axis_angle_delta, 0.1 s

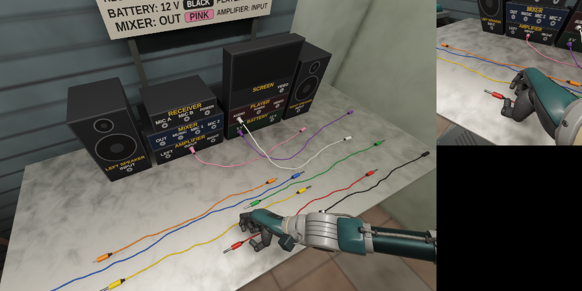R 314 -99 37, -23 48 -85, 90 44 0, 13, tips 17 27 106, 17 67 108, 6 44 74, -10 40 66, -22 39 59. Base. Camera 131 -9 651, 67 -3 -74, -5 -100 0

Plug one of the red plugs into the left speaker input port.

position: -0.1 0.0 0.0; rotation: -0.37 0.68 -0.64 0.1; gripper: 1.4; thumb: 0.0 0.0 0.0; index: 0.0 0.0 -0.1; middle: 0.0 0.0 0.0; ring: 0.0 0.0 0.0; little: 0.0 0.0 -0.1
base: 0.0 0.0 0.0
